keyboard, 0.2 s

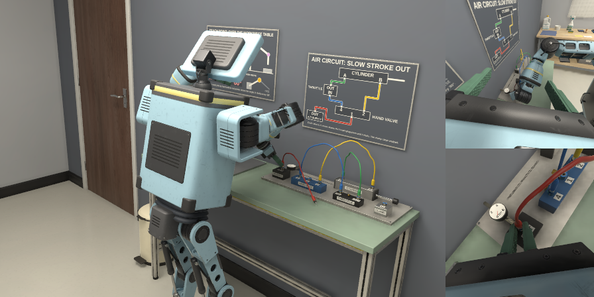R 310 727 2033, 67 74 2, 3 0 -100, 13. L 64 313 2084, 87 32 -38, -47 26 -85, 110. Base. Camera 812, 1 31 95, 100 -2 0

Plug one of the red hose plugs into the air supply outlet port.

R> f4 x13
